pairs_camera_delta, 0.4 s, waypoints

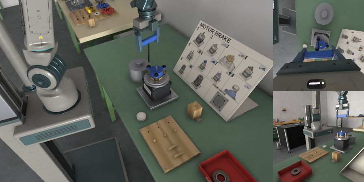R 50 -201 846, 7 71 70, 77 -49 41, 84. Base. Camera 737, -8 -71 -70

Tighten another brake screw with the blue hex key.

position x=-1 y=+10 z=+10 rotation rx=-1.3 ry=-15.3 rz=-15.5 grip=-10 | base forward=+0 left=+0 turn_left=+0.0
